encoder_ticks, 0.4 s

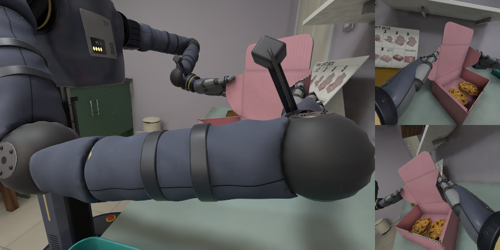R joints 34 19 -7 69 102 -82 -14, 568 -121 920, -40 84 -36, 81 51 30, 29, tips 56 104 74, 29 142 98, 4 153 102, -18 145 98, -40 124 85. L joints 87 55 -126 137 154 61 -24, 464 90 917, 41 -67 -62, -91 -23 -35, 29, tips 59 -103 74, 27 -140 101, 5 -153 102, -18 -144 98, -39 -120 88. Torso joints 649. Base. Camera 496 -507 1011, -22 94 -27, 97 24 1
2432,2264,1971,2834,3209,1110,1884,29,56,104,74,29,142,98,4,153,102,-18,145,98,-40,124,85,3034,2674,611,3605,3804,2738,1777,29,59,-103,74,27,-140,101,5,-153,102,-18,-144,98,-39,-120,88,649,0,0,2048

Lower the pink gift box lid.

2474,2264,1960,2760,3239,1038,1882,25,52,104,76,30,136,105,4,154,102,-18,145,98,-40,125,84,3049,2679,617,3578,3823,2699,1780,26,55,-105,74,27,-142,99,5,-153,102,-17,-145,98,-40,-123,85,649,0,0,2048
